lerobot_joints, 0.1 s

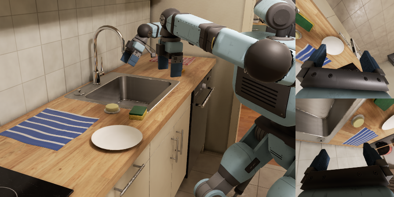R joints 25 97 -19 120 87 -59 29, 510 -522 1123, 56 9 -82, -4 100 8, 94. L joints 106 10 -85 93 -73 97 -96, 508 -55 1204, 0 0 -100, 0 100 0, 94. Torso joints 287. Camera 956 846 1485, -35 -86 -37, -93 37 1
{"right_j1.pos": 24.7, "right_j2.pos": 97.2, "right_j3.pos": -19.5, "right_j4.pos": 119.7, "right_j5.pos": 86.7, "right_j6.pos": -58.6, "right_j7.pos": 29.1, "right_grip.pos": 100, "left_j1.pos": 106.4, "left_j2.pos": 10.0, "left_j3.pos": -84.9, "left_j4.pos": 92.6, "left_j5.pos": -73.4, "left_j6.pos": 96.9, "left_j7.pos": -95.7, "left_grip.pos": 100, "t1.pos": 287.3}

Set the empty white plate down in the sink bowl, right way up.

{"right_j1.pos": 29.9, "right_j2.pos": 93.2, "right_j3.pos": -27.1, "right_j4.pos": 117.4, "right_j5.pos": 78.1, "right_j6.pos": -49.3, "right_j7.pos": 26.5, "right_grip.pos": 100, "left_j1.pos": 106.4, "left_j2.pos": 10.0, "left_j3.pos": -84.9, "left_j4.pos": 92.5, "left_j5.pos": -73.4, "left_j6.pos": 96.9, "left_j7.pos": -95.8, "left_grip.pos": 100, "t1.pos": 286.9}
